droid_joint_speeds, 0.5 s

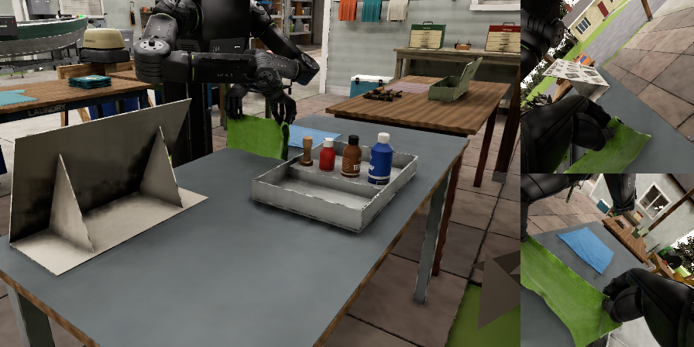R joints 55 54 -69 105 97 -59 -49, 449 -145 946, 0 3 -100, 3 100 3, 0, tips 13 45 99, 20 53 105, 3 53 106, -11 46 102, -23 47 92. L joints 50 11 -84 119 47 -68 9, 267 -145 946, 0 -2 -100, 2 100 -2, 0, tips 15 -40 101, 18 -52 106, 4 -48 105, -11 -44 103, -23 -44 92. Torso joints 794. Base. Camera 1099 -1144 1260, -54 75 -37, 81 59 0

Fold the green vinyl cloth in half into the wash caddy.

[0.04, -0.01, 0.02, -0.02, 0.02, -0.04, 0.01, 1.00, 0.000, 0.000, 0.000, 0.000, 0.000, 0.000, 0.000, 0.000, 0.000, 0.000, 0.000, 0.000, 0.000, 0.000, 0.000, 0.14, 0.01, -0.05, 0.01, 0.09, 0.06, 0.06, 1.00, 0.000, 0.000, 0.000, 0.000, 0.000, 0.000, 0.000, 0.000, 0.000, 0.000, 0.000, 0.000, 0.000, 0.000, 0.000, -0.001, 0.000, 0.000, 0.000]
